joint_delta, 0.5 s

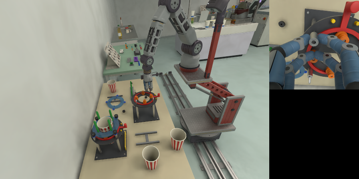R joints -26 32 124 0 23 -72, 639 195 202, 1 1 -100, -12 99 0, 10, tips 18 -13 146, 18 13 146, -18 6 143, -18 -5 143. Torso joints 501. Base. Camera 739 1102 830, 1 -83 -56, -99 6 -11

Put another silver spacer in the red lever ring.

R500516500500484500490t500513494i500481491m500489494r500511494
